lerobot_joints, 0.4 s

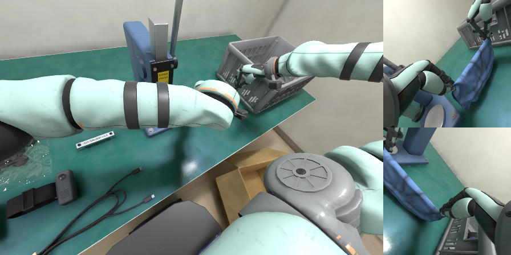R joints 61 138 -66 124 138 -22 -12, 441 -465 118, 7 2 -100, 99 14 7, 0, tips 13 37 105, 19 42 106, 4 42 105. L joints 118 2 -75 89 70 -97 127, 436 -280 118, 18 -24 -95, -89 37 -26, 0, tips 13 -31 105, 18 -42 105, 4 -37 105. Torso joints 98. Camera 234 -50 426, 36 -41 -84, -52 -83 19
{"right_j1.pos": 60.5, "right_j2.pos": 138.3, "right_j3.pos": -66.2, "right_j4.pos": 123.7, "right_j5.pos": 137.6, "right_j6.pos": -22.0, "right_j7.pos": -12.4, "right_grip.pos": 0, "right_thumb_x.pos": 13.0, "right_thumb_y.pos": 37.3, "right_thumb_z.pos": 105.0, "right_index_x.pos": 18.6, "right_index_y.pos": 42.0, "right_index_z.pos": 105.5, "right_middle_x.pos": 4.0, "right_middle_y.pos": 42.1, "right_middle_z.pos": 105.4, "left_j1.pos": 118.3, "left_j2.pos": 1.8, "left_j3.pos": -75.1, "left_j4.pos": 89.3, "left_j5.pos": 69.5, "left_j6.pos": -96.8, "left_j7.pos": 126.5, "left_grip.pos": 0, "left_thumb_x.pos": 13.2, "left_thumb_y.pos": -31.4, "left_thumb_z.pos": 105.0, "left_index_x.pos": 17.9, "left_index_y.pos": -41.9, "left_index_z.pos": 105.4, "left_middle_x.pos": 4.0, "left_middle_y.pos": -37.3, "left_middle_z.pos": 104.6, "t1.pos": 98.0}

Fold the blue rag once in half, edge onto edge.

{"right_j1.pos": 59.5, "right_j2.pos": 137.8, "right_j3.pos": -64.2, "right_j4.pos": 122.6, "right_j5.pos": 137.5, "right_j6.pos": -21.9, "right_j7.pos": -11.0, "right_grip.pos": 0, "right_thumb_x.pos": 17.6, "right_thumb_y.pos": 70.5, "right_thumb_z.pos": 86.5, "right_index_x.pos": 15.1, "right_index_y.pos": 20.3, "right_index_z.pos": 92.8, "right_middle_x.pos": 4.1, "right_middle_y.pos": 30.5, "right_middle_z.pos": 99.0, "left_j1.pos": 118.1, "left_j2.pos": 2.2, "left_j3.pos": -74.9, "left_j4.pos": 88.9, "left_j5.pos": 67.3, "left_j6.pos": -95.9, "left_j7.pos": 126.6, "left_grip.pos": 0, "left_thumb_x.pos": 16.7, "left_thumb_y.pos": -65.3, "left_thumb_z.pos": 86.2, "left_index_x.pos": 14.7, "left_index_y.pos": -19.6, "left_index_z.pos": 93.0, "left_middle_x.pos": 4.3, "left_middle_y.pos": -27.3, "left_middle_z.pos": 98.1, "t1.pos": 98.3}
